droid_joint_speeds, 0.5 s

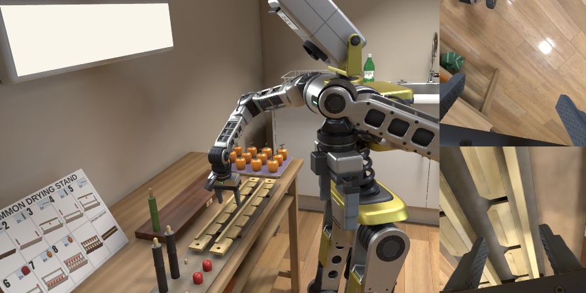R joints 66 52 -99 103 -113 82 -3, 362 -283 835, -13 -23 -97, 86 -51 0, 62. L joints 105 107 -77 134 -74 113 -151, 220 400 1131, 0 0 -100, 0 100 0, 110. Torso joints 484. Base. Camera 477 1035 1489, -7 -95 -31, -99 10 -9

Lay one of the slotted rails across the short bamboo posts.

[-0.06, -0.07, -0.07, -0.13, -0.05, -0.12, -0.01, 0.43, 0.00, 0.00, 0.01, 0.00, 0.01, 0.01, 0.00, 0.00, -0.002, 0.000, 0.000, 0.000]
